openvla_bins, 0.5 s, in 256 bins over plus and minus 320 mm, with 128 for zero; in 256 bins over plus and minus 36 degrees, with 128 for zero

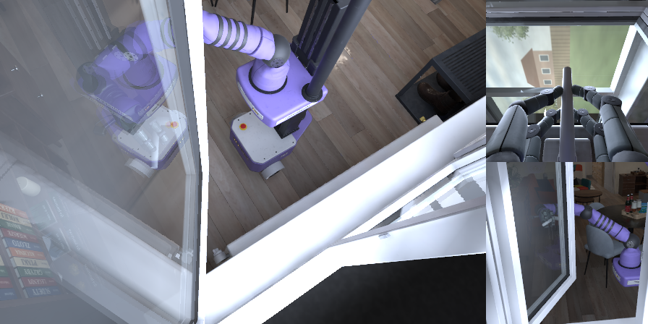R -199 -40 793, 71 68 -18, -9 35 93, 10, tips 18 -12 143, 18 14 146, -18 4 143, -18 -5 143. Camera 2098, 8 -33 -94

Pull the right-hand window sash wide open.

127 128 129 128 128 128 0 128 121 132 128 143 138 128 139 136 128 116 136
